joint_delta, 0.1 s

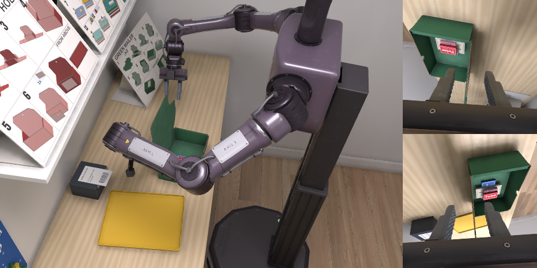R joints 59 39 -67 64 -78 10 19, 527 -172 206, -13 52 -84, -99 -3 13, 43. L joints 52 40 -56 70 -80 3 22, 515 166 206, -9 -53 -84, 99 3 -13, 44. Torso joints 920. Base. Camera 121 1046 1349, 15 -67 -73, -96 -27 5

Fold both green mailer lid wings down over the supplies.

R495483448494558513513487 L513494418500570526517486 B500500500
